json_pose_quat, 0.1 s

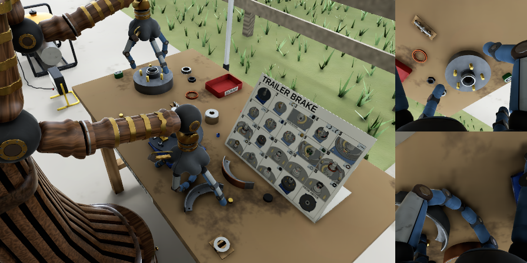R 376 -271 2, 0 0 -100, 95 31 0, 9, tips 0 -14 162, 137 0 165, 0 15 162, -134 0 166. L 526 233 198, 0 0 -100, -100 1 -1, 113, tips 0 66 179, 146 0 158, 0 -66 179, -144 0 159. Base. Camera 22 -794 797, 45 60 -66, 81 -59 0
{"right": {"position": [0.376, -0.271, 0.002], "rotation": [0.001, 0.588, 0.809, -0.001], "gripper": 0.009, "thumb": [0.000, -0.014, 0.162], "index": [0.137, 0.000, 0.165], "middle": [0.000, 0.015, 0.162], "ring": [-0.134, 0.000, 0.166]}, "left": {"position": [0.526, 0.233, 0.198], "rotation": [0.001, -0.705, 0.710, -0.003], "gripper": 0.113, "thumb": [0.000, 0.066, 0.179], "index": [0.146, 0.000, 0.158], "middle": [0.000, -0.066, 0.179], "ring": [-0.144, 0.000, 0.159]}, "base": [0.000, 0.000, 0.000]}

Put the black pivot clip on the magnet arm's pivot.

{"right": {"position": [0.376, -0.271, -0.001], "rotation": [0.002, 0.588, 0.809, -0.002], "gripper": 0.000, "thumb": [0.000, -0.010, 0.160], "index": [0.130, 0.000, 0.170], "middle": [0.000, 0.010, 0.159], "ring": [-0.127, 0.000, 0.171]}, "left": {"position": [0.526, 0.233, 0.197], "index": [0.145, 0.000, 0.158], "ring": [-0.147, 0.000, 0.157]}}
